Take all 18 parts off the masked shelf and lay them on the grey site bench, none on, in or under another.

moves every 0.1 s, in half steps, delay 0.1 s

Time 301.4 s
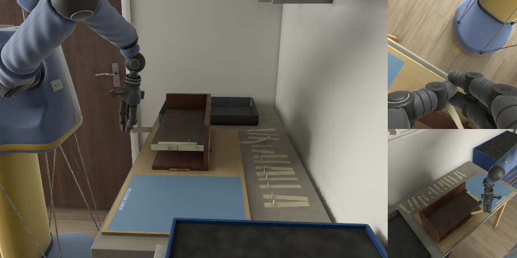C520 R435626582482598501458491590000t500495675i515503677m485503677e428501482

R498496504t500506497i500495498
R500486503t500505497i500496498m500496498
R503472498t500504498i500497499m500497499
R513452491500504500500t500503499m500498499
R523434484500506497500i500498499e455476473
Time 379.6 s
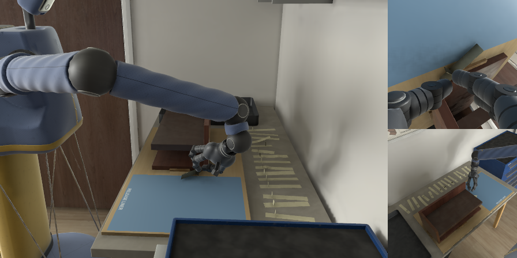C520 R509650543460564566415447500011t500490676i515507678m485540678e437546470

Rm500495500
Rm500495500
Rm500495500
Rm500495500
Rm500495500
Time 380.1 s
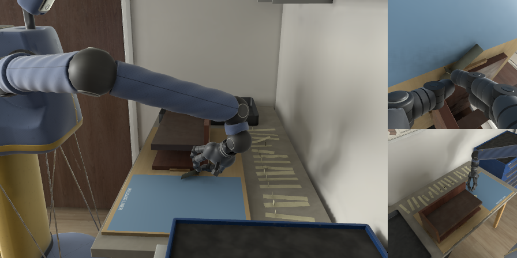C520 R509650543460564566415447500007t500491676i515507679m485534678e437546470

Rm500495500
Rm500495500
Rm500495500
Rm500495500
Rm500495500
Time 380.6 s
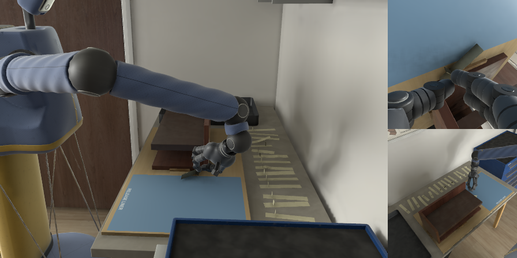C520 R509650543460564566415447500003t500491676i515507679m485526678e437546470

Rm500495500
Rm500495500
Rm500495500
Ri500503500m500503499
Rm500503500
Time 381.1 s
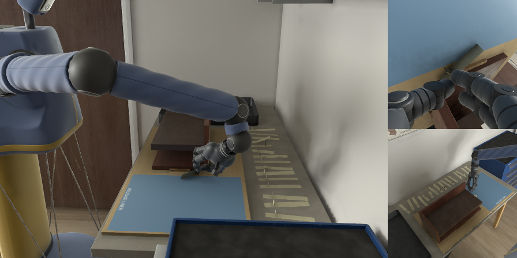C520 R509650543460564566415447500000t500491676i515507679m485520678e437546470

hold
Ri500503500m500505501
hold
Ri500503500m500504500
Ri500503500m500504500
Rm500504500
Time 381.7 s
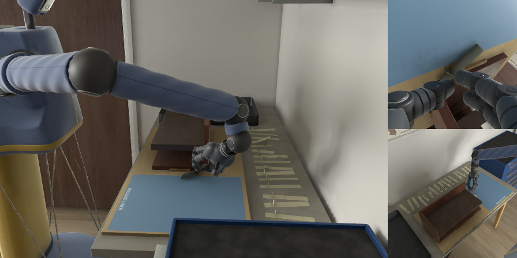C520 R509650543460564566415447500005t500492676i515512678m485527678e437546470

Ri500503499m500505500
Rm500505500
Ri500503500m500505500
Rm500505500
Rm500505500
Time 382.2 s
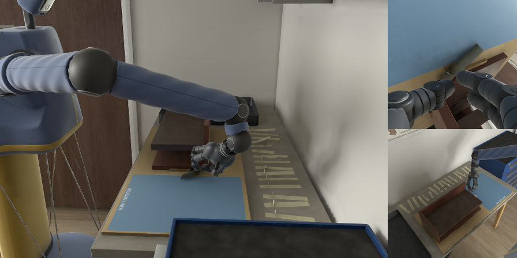C520 R509650543460564566415447500011t500492676i515516678m485534678e437546470

R497498502m500505500
R498500504m500505500
R499502506500502500500m500505500
R499506508m500505500
R497508509500504500500m500505500
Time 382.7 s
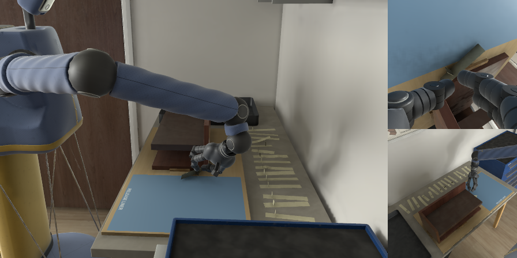C520 R509651544460564566415447501014t500492676i515516678m485540678e437547470

R498510514498504501500m500505500
R498512511498504501500m500504500
R499512513500504500500
R499512513500504500500
R498510514500504500500
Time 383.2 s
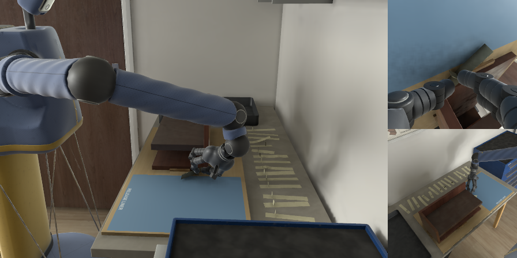C520 R509655547462564567416446504017t500492676i515516678m485546678e436552468

R496510512500504500500
R497508509
R499504506500502500500
hold
hold
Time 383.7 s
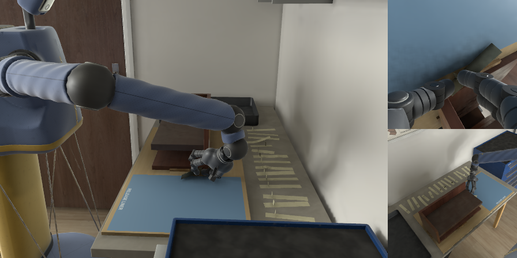C520 R509658548463564568416445506017t500492676i515516678m485546678e436555467

hold
Ri500497500
hold
hold
Ri500497500
Ri500497500
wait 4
R498498504
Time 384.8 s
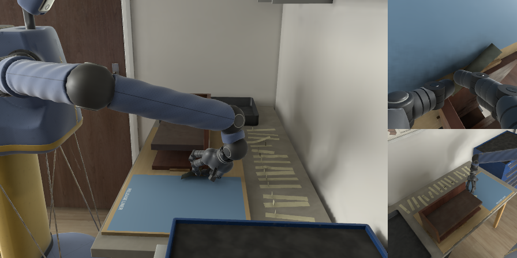C520 R509658548463564568416446506015t500492676i515511678m485546678e436555467

R496498505
R495500506
R495500506
R493502507
R493502507
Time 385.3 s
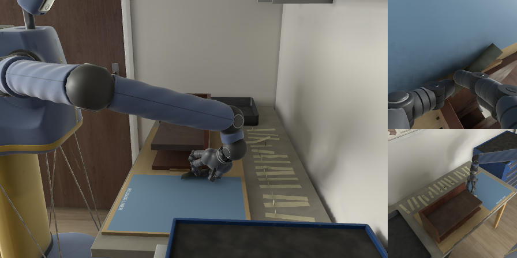C520 R508659549463564568416446506015t500492676i515511678m485546678e435555466

R495500506
R495498506
R495498506
R495498506
R493500507
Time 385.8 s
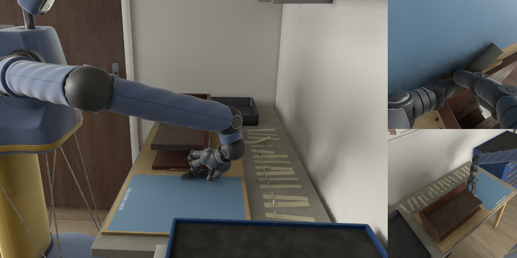C520 R507659550463564568416446506014t500492676i515511678m485546678e435556466

hold
R493498505
R493498507
R493498507
R495498506
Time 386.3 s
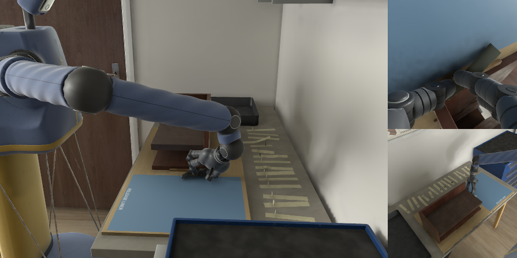C520 R506659552463564568416446506013t500493676i515511678m485546678e434557465

hold
R496498505
hold
hold
hold
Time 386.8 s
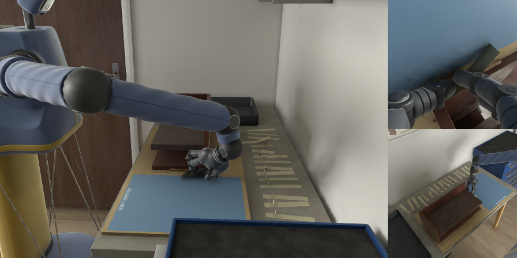C520 R506659552463564568416446506013t500493676i515511678m485546678e434557465

Ri500503500
hold
Ri500503500
Ri500502500
hold
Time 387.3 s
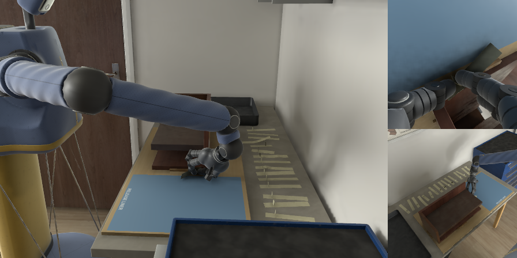C520 R506659552463564568416446506014t500493676i515514678m485546678e434557465

hold
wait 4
R500498503
R501498504
Re509492509
R499496506500498500500
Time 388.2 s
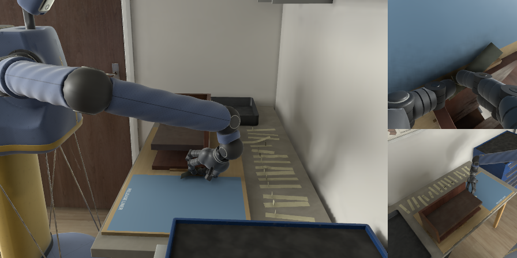C520 R506659552463564568416445506015t500493676i515514678m485546678e435556465

R499496506500494500500
R498498504500492500500
R496498505502490499500
R496498505502488499500
R497498507502486499500
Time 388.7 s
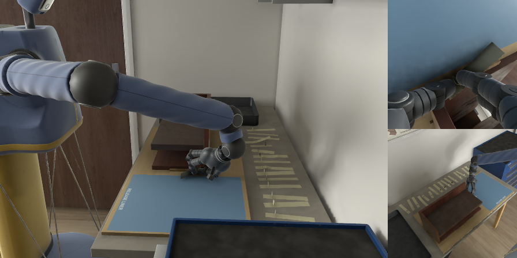C520 R506659553459563566416446500015t500493676i515514678m485546678e439552471

R497498507502488499500
R495500506503488500500
R495500503503488500500
R496498505503486500500
R497498507502488499500
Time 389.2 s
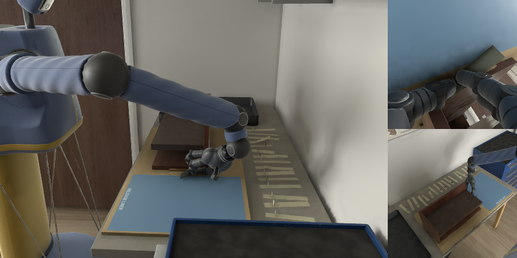C520 R506659554453561563416446490015t500493676i515514678m485546678e444549477

R497498507502490499500
R495498503503492500500
R495500503501494502500
R497498502
hold
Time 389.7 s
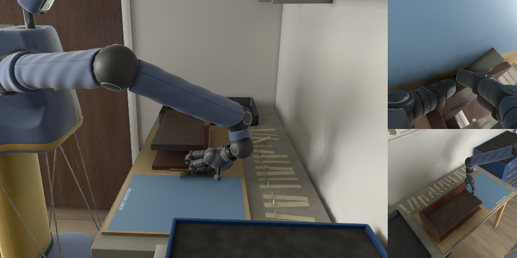C520 R505659554447560560418446481015t500493676i515514678m485546678e449546484

hold
Ri500494498
hold
Ri500494498
Ri500494498
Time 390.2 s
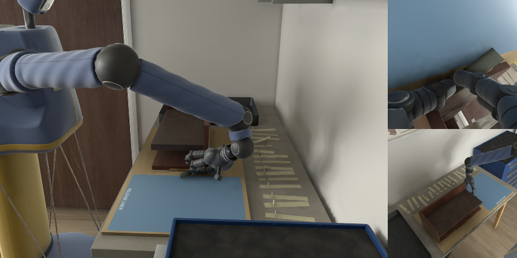C520 R505659554447560560418446481013t500493676i515510677m485546678e449546485

Ri500495498
Ri500494497
Ri500494497
Ri500494497
Ri500494497
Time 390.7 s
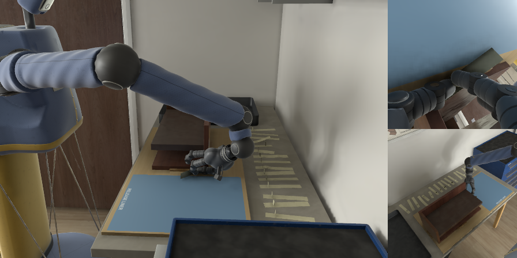C520 R505659554447560560418446481012t500493676i515507675m485546678e449545485

Ri500494497
Ri500494497
Ri500494497
hold
Ri500494497
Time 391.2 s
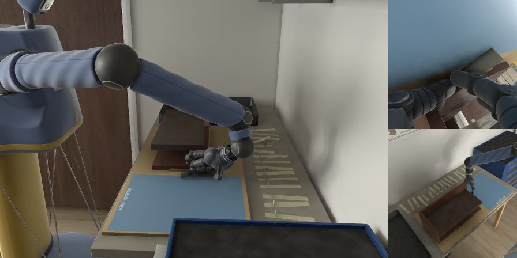C520 R505659554447560560418446481011t500492676i515506675m485546678e449545485

hold
hold
R498496501
R498494501
R497492500
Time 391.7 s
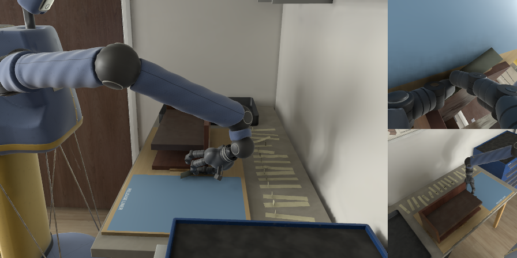C520 R505659554447560560418446481011t500492676i515505674m485546678e449545485

R496492498i500495498
R497492495
R497492495i500496499
R497492495i500497499
R495490493
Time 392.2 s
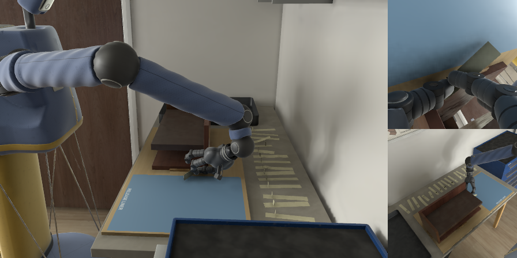C520 R505657552447560560418446481012t500491677i515503674m485546678e449544484

R496490491
R496490488
R498490487
R498488487
R499488488
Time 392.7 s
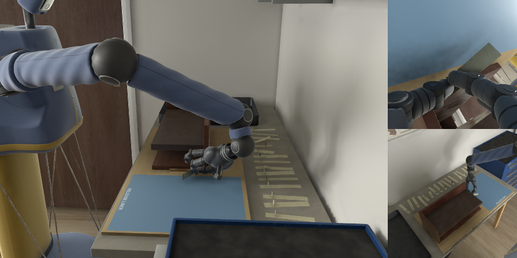C520 R505655548447560560418446481012t500491677i515503674m485546678e448541484

R499490491
R497494495
hold
hold
hold
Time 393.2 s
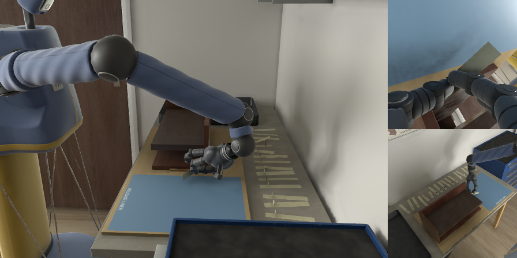C520 R505654547447560560418446481012t500491677i515503674m485546678e448540484

R499494498
R500490493497500500500
R501482484494502499500
R502474474492504499500
R503468466489508498500
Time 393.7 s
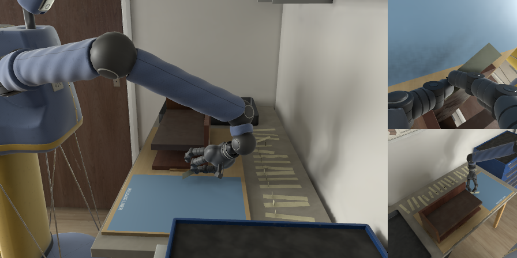C520 R505651543448562559417446484012t500491677i515503674m485546678e446537483

R505468458486508498500
R509470447483510497500
R511472439479514498500
R514476429476518497500
R517478423472520495500
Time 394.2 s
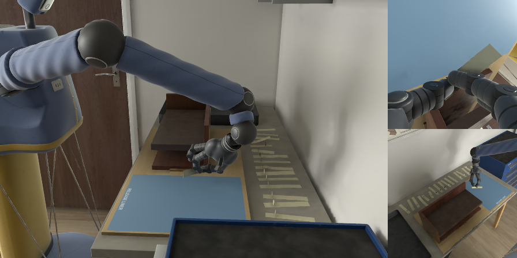C520 R508645529456571554415447501012t500491677i515503674m485546678e441530480

R518480417472522495500
R518480417471524493500
R518480417473526492500
R519480419474526491500
R520482417474526491500
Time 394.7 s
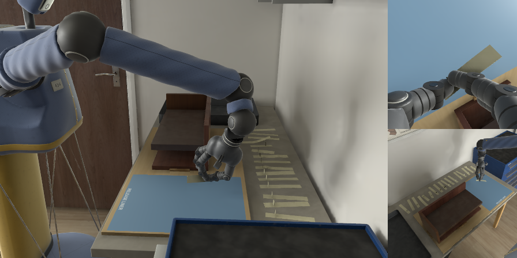C520 R514640504472586542417457535012t500491677i515503674m485546678e430525470

R524484420474526491500
R531488422479524490500
R539492424480524489500
R547498424480526489500
R549500424480526489500e508534494
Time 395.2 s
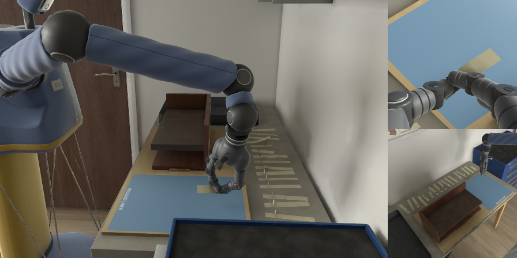C520 R523639483487594531424470558012t500491677i515503674m485546678e426524466

R551500426482526488500e505532494
R551502426484526487500e508526497
R551500430485524486500e510524500
R550502436485522486500e513540498
R552506445486520488500e523544506
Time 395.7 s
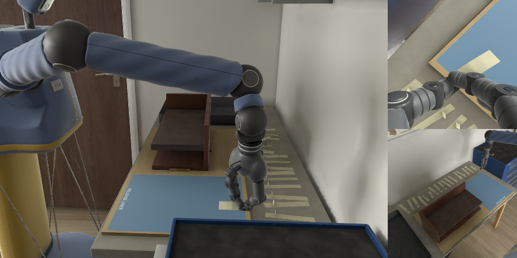C520 R539640461504598517440489579012t500491677i515503674m485546678e427531464

R552510456490518490500
R554514472491512491500
R553514482494508492500
R555514488495508493500e553548541
R554516489495508493500e559556546
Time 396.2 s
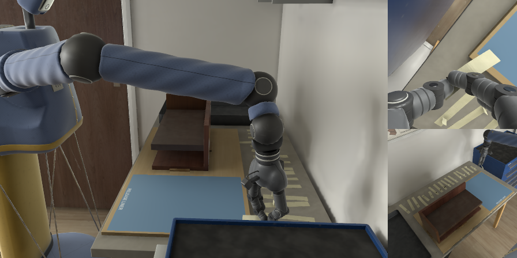C520 R552644452511599511448496585012t500491677i515503674m485546678e434537469

R548516491497506495500
R539512493497504495500
R528506498
R514502500498502497500
R507498503
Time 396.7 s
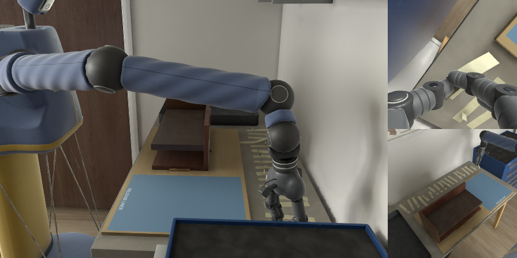C520 R563648449514599508452500588012t500491677i515503674m485546678e445546479

R498498501
hold
hold
hold
hold
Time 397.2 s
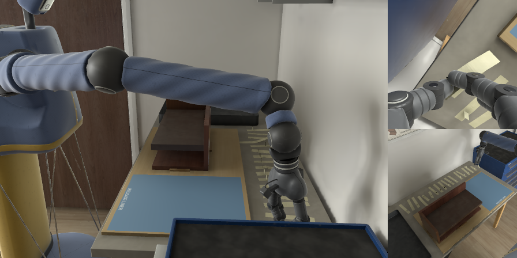C520 R564648449515599508452500588012t500491677i515503674m485546678e445547479

hold
R495496503
hold
hold
hold
R497496500496500501500
